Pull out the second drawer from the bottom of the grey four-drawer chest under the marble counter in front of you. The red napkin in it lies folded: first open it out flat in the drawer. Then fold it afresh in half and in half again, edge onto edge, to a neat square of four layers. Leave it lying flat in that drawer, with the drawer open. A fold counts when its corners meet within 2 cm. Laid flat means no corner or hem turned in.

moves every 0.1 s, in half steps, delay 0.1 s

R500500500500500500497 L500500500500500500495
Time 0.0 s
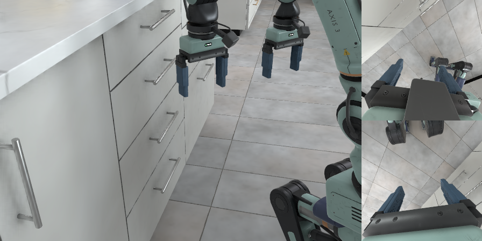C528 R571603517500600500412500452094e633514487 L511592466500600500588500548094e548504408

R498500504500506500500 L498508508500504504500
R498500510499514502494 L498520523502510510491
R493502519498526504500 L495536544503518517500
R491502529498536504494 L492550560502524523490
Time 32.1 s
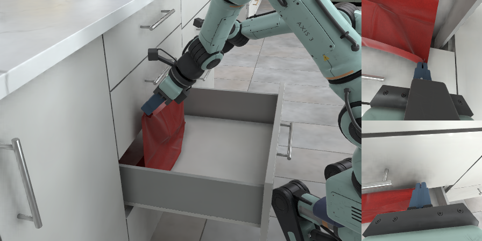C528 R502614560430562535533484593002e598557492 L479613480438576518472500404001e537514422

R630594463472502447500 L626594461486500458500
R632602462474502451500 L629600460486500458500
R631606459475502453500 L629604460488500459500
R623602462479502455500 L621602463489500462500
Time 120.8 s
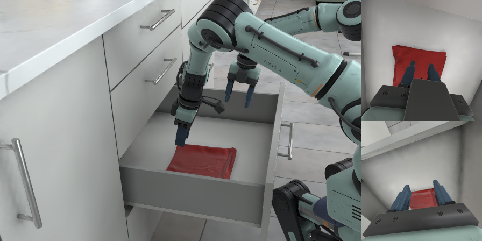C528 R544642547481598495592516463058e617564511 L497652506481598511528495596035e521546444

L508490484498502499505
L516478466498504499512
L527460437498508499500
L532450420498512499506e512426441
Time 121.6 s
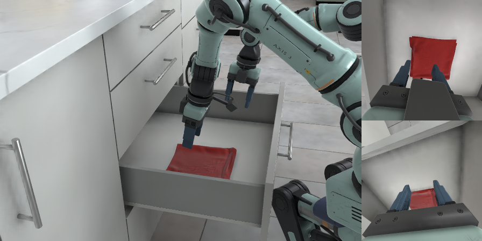C528 R544642547481598495592516463058e617565511 L506639485484598511538496592057e526527429

L534448412496514494500
L530456426498514495503
L523466440497510497500
L517474457499508497500
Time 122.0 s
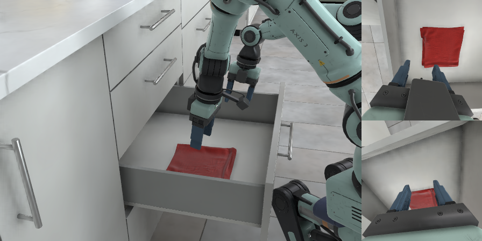C528 R544642547481598495592516463058e617565511 L511631472487599511546496589060e533516419

L510484474499504497500
hold
hold
hold
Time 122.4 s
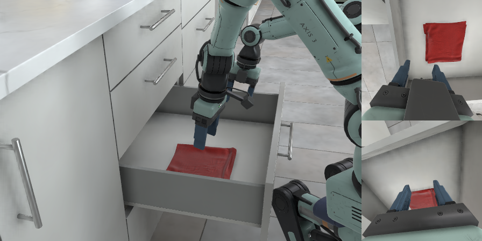C528 R544642547481598495592516463058e617565511 L512629469489599511547496588060e535514417

hold
hold
hold
hold
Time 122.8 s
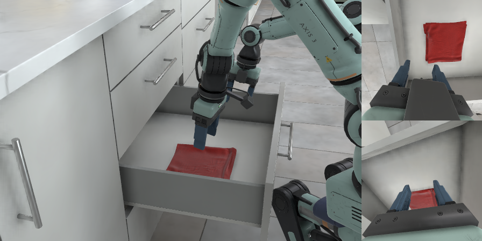C528 R544642547481598495592516463058e617565511 L512629469489599511547496588060e535514417

hold
hold
hold
hold
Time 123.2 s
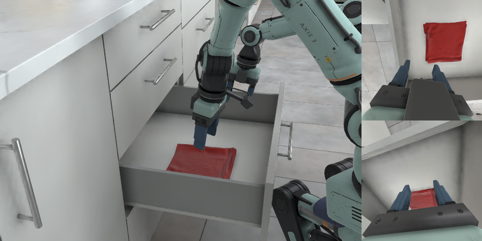C528 R544642547481598495592516463058e617565511 L512629469489599511547496588060e535514417

done
